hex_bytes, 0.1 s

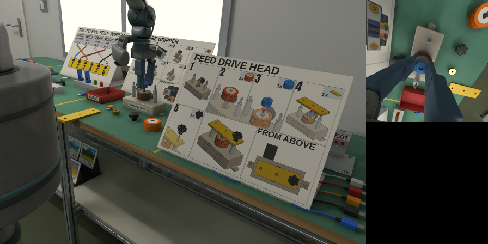R -144 260 1021, 1 100 0, -59 1 -81, 26. Base. Camera 364, 2 37 93, 100 -6 0

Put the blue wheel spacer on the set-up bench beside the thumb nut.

8008007DD800800800BF2800800800
